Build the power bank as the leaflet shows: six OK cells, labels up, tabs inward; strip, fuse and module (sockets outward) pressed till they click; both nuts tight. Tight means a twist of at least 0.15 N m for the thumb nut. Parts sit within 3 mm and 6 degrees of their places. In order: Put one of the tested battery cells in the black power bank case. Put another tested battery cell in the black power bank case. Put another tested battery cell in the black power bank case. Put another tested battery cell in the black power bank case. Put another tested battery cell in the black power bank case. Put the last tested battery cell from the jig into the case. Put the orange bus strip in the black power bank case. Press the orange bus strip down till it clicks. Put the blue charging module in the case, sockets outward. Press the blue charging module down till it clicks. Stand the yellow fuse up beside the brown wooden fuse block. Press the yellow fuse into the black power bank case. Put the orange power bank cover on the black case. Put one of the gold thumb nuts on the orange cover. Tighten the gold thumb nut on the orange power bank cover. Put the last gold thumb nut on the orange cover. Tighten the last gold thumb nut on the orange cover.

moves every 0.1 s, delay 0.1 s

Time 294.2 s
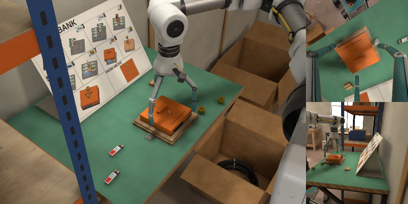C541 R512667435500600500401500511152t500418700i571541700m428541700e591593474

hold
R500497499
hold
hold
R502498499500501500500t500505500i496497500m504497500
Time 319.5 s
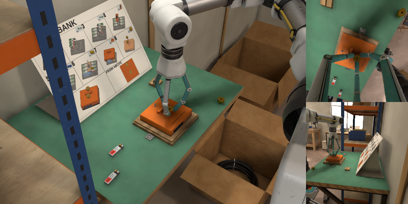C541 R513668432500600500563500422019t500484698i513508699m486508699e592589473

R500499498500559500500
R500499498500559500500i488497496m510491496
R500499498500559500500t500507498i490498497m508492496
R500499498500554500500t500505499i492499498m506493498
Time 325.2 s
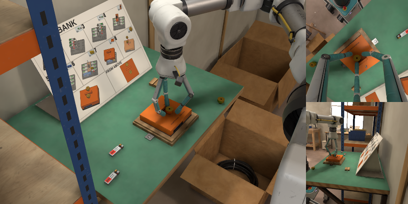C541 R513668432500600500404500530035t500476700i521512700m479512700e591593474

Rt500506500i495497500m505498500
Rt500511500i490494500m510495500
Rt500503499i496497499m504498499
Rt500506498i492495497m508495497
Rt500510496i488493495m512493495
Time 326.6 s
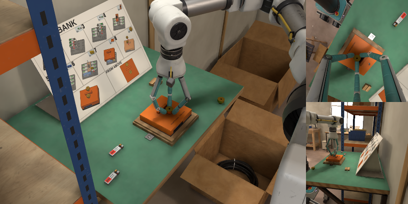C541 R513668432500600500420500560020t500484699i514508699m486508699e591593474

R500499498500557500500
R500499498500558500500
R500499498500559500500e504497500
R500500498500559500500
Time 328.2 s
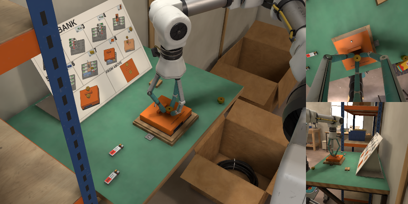C541 R513668432500600500600500506020t500484698i514508699m486508699e591589473

R500499498500559500500t500505499i492495497m507494497e502497500
R500499498500559500500
R500499498500558500500
R500499498500558500500
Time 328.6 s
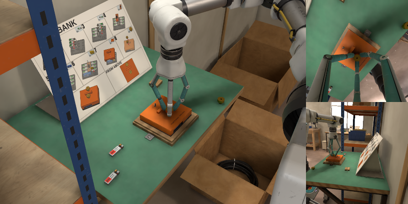C541 R513668432500600500579500439020t500483699i514508699m487508699e591589473

R500499499500558500500e503498500
R500498499500559500500
R500498499500559500500i491497498m506495498
R500499499500559500500
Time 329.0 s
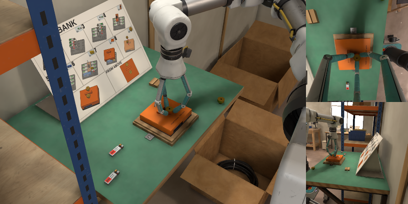C541 R513668432500600500528500404020t500483699i515508699m487508698e591588473

R501499499500554500500
R501499499500545500500
R501499499500532500500
R500499499500519500500
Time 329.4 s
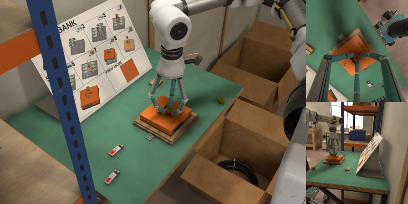C541 R513668432500600500470500405020t500483699i514508699m486508699e591588473

hold
hold
Ri492495497
Re501495499
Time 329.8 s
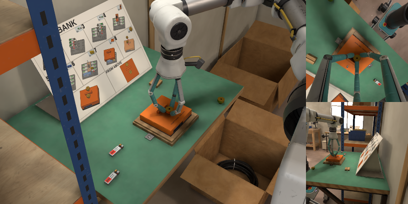C541 R513668432500600500454500411020t500483699i514508699m486508699e591588473

hold
hold
hold
hold
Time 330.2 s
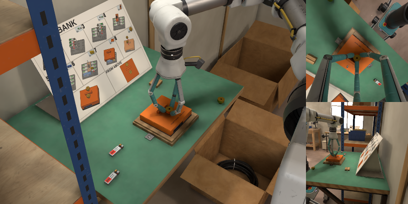C541 R513668432500600500454500411020t500483699i514508699m486508699e591587473

Rt500503499i496498499m504498499
Rt500499500i500500501m500500501
Ri501500500m499500500
Rt500498500i501501500m499501500
Rt500498500i502501499m498501499
Rt500497500i502501500m497501500
Rt500496500i504503500m495503500
Rt500496500i504502500
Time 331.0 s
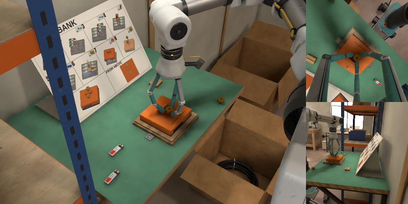C541 R513668432500600500454500411028t500479699i517510699m483509699e591587473

Ri503502500
Rm498501500
R500498498500495500500m497501501
R500496498500485500500m497502501
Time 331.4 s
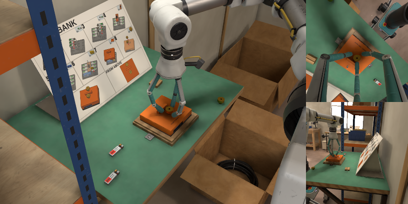C541 R513668432500600500454500411034t500476699i521512699m481511699e591587473

R500495498500469500500
R500495499500453500500
R501496499501441500500m501500500
R500497499501435500500m501499500e502501501
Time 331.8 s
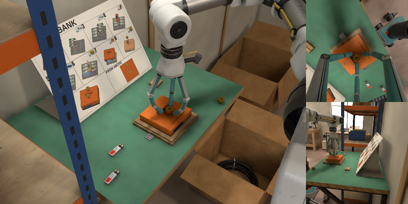C541 R513667432500600499487499401036t500476699i521512699m478513700e591588473

R500498498501432500500
R500499498500431500500
R501499498500431500500e503502501
R501499499500431500500
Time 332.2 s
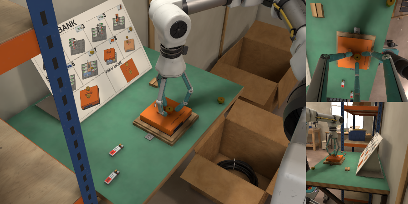C541 R513667432500600500557500418036t500476699i521512699m479512700e591588473

R501498499500431500500
R500498499500431500500
R500499499500431500500e503504501
R500499499500431500500
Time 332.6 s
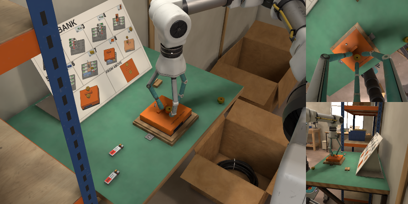C541 R513667432500600500595500469036t500476699i521512699m479512700e591589473

R501499498500431500500
R501499498500431500500
R501499498500431501500e503503500
R500499499500430501500
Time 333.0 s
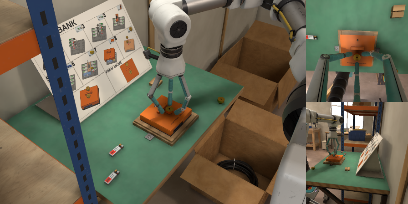C541 R513667432500600500586500551036t500476699i521512699m479512700e591590473

R500498499500430500500
R500498499500430500500
R500499499500431500500e501503500
R500499498500431500500
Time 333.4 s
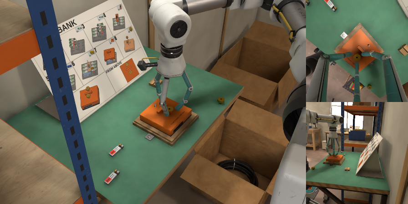C541 R513667432500600500528500596036t500476699i521512699m479512700e591591473

R500499498500431500500
R500499498500431500500
R500499499500431500500e504503501
R501500499500431500500
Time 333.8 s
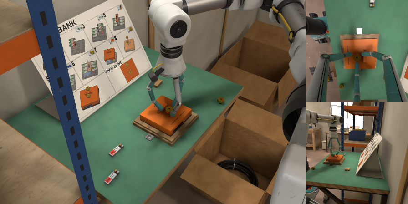C541 R513667432500600500455500589036t500476699i521512699m479512700e591592474

R500501499500436500500
R500502498500446500500
R500503498500461500500
hold
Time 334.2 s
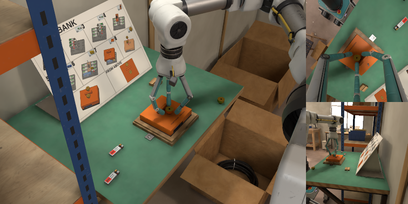C541 R513667432500600500412500548036t500476699i521512699m479512700e591593474

hold
hold
R500499499m500501500
hold
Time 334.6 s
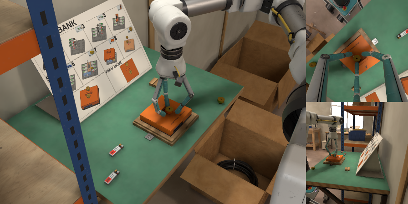C541 R513668432500600500405500530035t500476699i521512699m479511699e591594474

hold
Rt500504500i496497500m505498500
Rt500510500i491495500m510495500
Rt500511500i490494500m510495500
Rt500501500i497498499m503498499
Rt500503498i494497497m507495496
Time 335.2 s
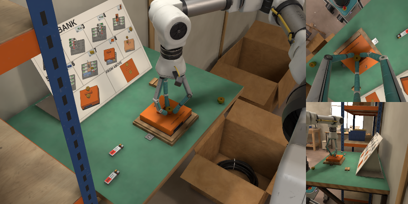C541 R513668432500600500405500530021t500483700i514508700m485509700e591594474

Rt500505497i492496496m509494495
R501499498500503500500t500508498i491495497m510494497
R501499498500510500500
R501499498500517500500m509494497e504498500
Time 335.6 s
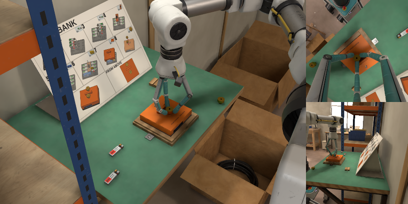C541 R513668432500600500405500531020t500483699i514508699m486508699e591594474

R500499498500523500500
R500499498500531500500t500506498
R500500499500541500500
R501500499500550500500
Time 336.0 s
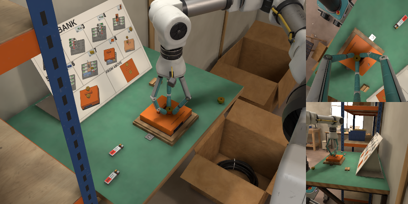C541 R513668432500600500417500555020t500484699i513508699m486509699e591593474

R501499499501555500500t500507498m509492496e503499500
R501499498501558500500t500508498i490494497m510491496
R500499498500558500500t500509497i488493496m511490495
R500499498500559500500t500506498i492495497m508493497e504496500
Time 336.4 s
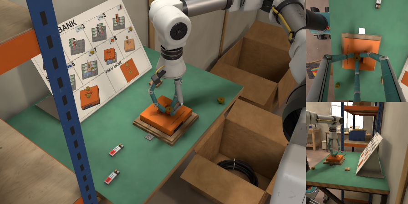C541 R514668432500600500461500592019t500484699i514508699m486508699e591593474

R500499498500558500500t500507498i491495497m509492497
R500499498500559500500t500508498i490494497m510491496
R500499498500558500500t500506498i492495497m508492497
R500499498500559500500t500507498i492494497m509492496
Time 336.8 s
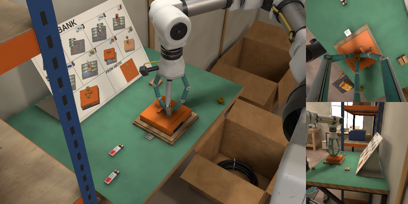C541 R514668432500600500523500597019t500484699i513508699m486508699e591591473

R500499498500558500500t500508498i490493497m511491496e504497500
R500499498500559500500t500509497i488493495m512490495
R499499498501558500500m513490495
R499499498501559500500
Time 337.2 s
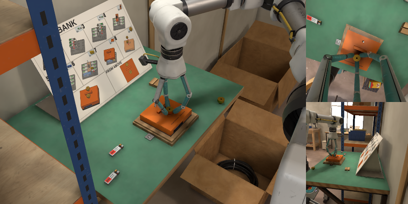C541 R514668432500600500577500564019t500484698i513508699m486508699e591591473

R500499499500558500500i488492496
R500499499500559500500e504498500
R500499499500559500500
R500499499500559500500t500508498i490493496m510491496
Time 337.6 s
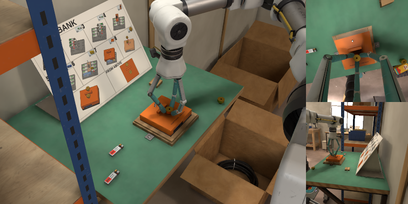C541 R513668432500600500600500506019t500484698i513508699m486508699e591590473

R500499499501558500500t500506499i493495498m508492497
R500499499501558500500i492494497
R500499499501558500500t500508498i490494497m510491496e502498500
R500499499500559500500t500509497i489493496m512490495
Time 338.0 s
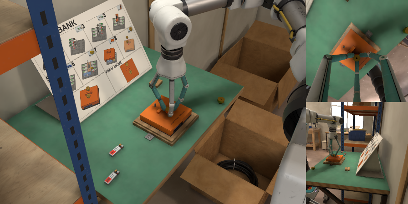C541 R513668432500600500584500446020t500483699i513508699m486508699e591590473

R500499499500559500500t500510497i488492496m513490495
R500499499500559500500i488492495
R500499499500558500500e502497500
R500499499500558500500
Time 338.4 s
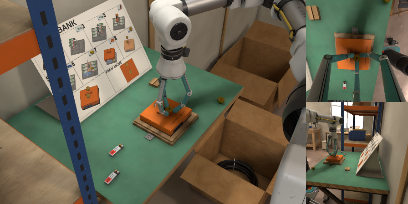C541 R513668432500600500536500407019t500484699i513508699m486508699e591589473

R500499499500558500500t500508497i491493496m510491495
R500499499500554500500t500507498i492494497m509492496
R500499499500546500500t500506498i493495497m508492496
R500498499500533500500m508493497
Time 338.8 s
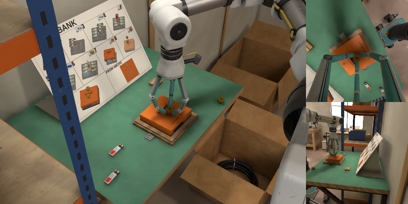C541 R513668432500600500482500402019t500483699i514507699m486508699e591588473

R501498499500519500500t500507498
Re502497499
hold
hold
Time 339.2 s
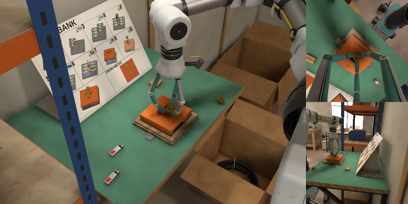C541 R513668432500600500455500411020t500483699i514507699m486508699e591588473

hold
Ri491495497m509492496
Rt500504499i496498498m504496498
Rt500499500i501500500m500500501
Ri501500500m499500500
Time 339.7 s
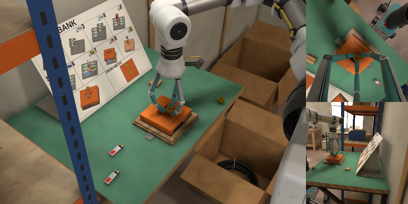C541 R513668432500600500455500411021t500483699i514508699m485508700e591588473

Rt500498500i501500500m499501500
Rt500498500i502501500m498501499
Rt500497500i503501500m498501500
Rt500496500i505503500m495503500
Ri504503500
hold
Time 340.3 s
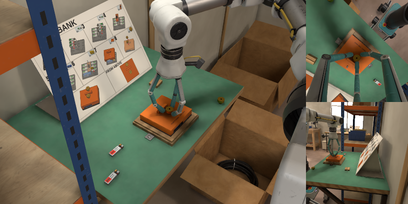C541 R513668432500600500455500411030t500478699i518510699m482510699e592588473

Rt500499500
R500498498500495500500
R500497498500485500500m499500500
R500496498500470500500
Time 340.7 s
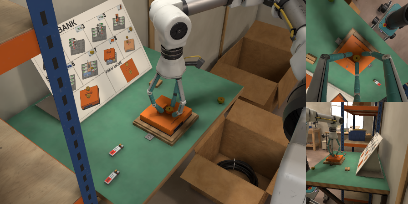C541 R513668432500600499457500410035t500476699i521512699m479512699e591588473

R500496499501453500500e503501501
R500496499501441500500e503500501
R500497498500435500500e502501501
R500498498500432500500
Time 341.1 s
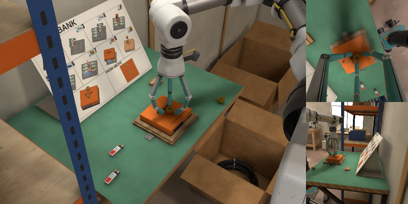C541 R513667432500600500505500400035t500476699i521512699m479512699e591588473

R500499498500431500500
R500499499500431500500
R500499499500431500500e503504501
R500499499500431500500
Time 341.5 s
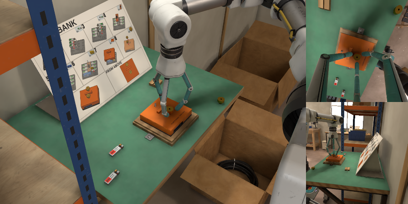C541 R513667432500600500571500430035t500476699i521512699m479512699e591589473

R500499498500431500500
R500499498500431500500e503503501
R500499498500431500500
R500499499500431501500
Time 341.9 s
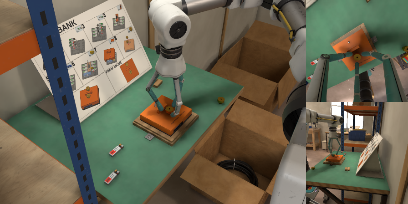C541 R513667432501600500600499497035t500476699i521512699m479512699e591590473

R500499498500430501500
R501499499500430500500e504505501
R501499498500431500500
R500499498500431500500
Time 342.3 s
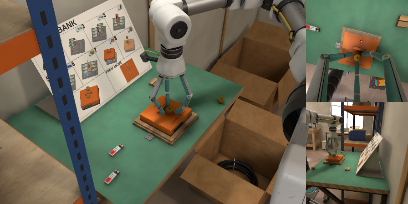C541 R513667432500600500575500566035t500476699i521512699m479512699e591591473

R500499499500431500500e502501500
R500498499500431500500
R501498499500431500500
R501498499500431500500t500500501i501500501
